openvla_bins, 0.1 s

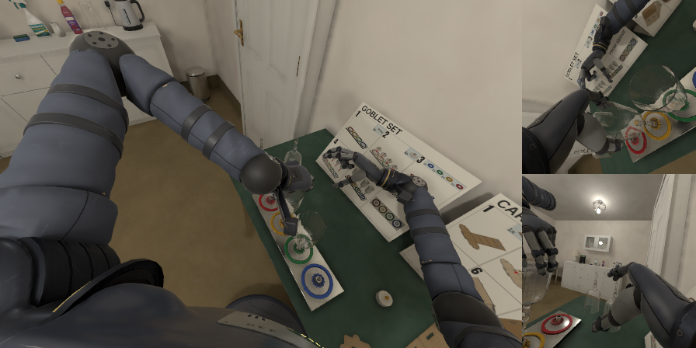R 232 -11 633, -82 21 53, -33 -93 -15, 92, tips 15 -7 124, 24 100 126, 6 100 125, -10 40 66, -21 39 60. L 80 52 538, -11 37 92, -92 31 -24, 69, tips 15 -7 124, 23 -90 126, 6 -91 125, -10 -43 56, -22 -42 51. Base. Head 20 51. Camera 669, 0 -62 -78

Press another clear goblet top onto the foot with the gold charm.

128 128 128 128 128 128 244 128 128 128 128 128 128 128 128 128 128 128 128 128 128 128 128 128 128 128 128 128 143 128 128 128 128 128 128 128 128 128 128 128 128 128 128 128 128 128 128 128 128
